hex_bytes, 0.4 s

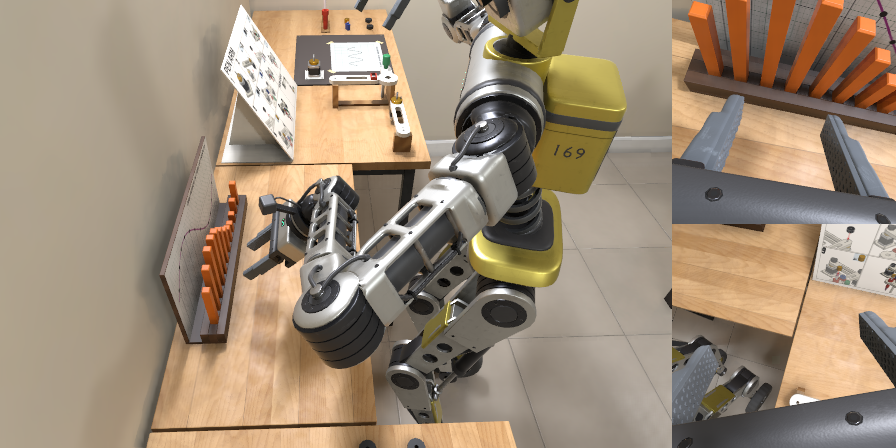R 85 392 1082, -51 82 -27, -47 -1 88, 110. L -152 657 597, -74 68 -2, -3 -1 100, 61. Base. Camera 769, 0 69 72, 100 0 0

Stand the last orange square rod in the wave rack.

8008008008008008000007DCA255AB805665804011800800800
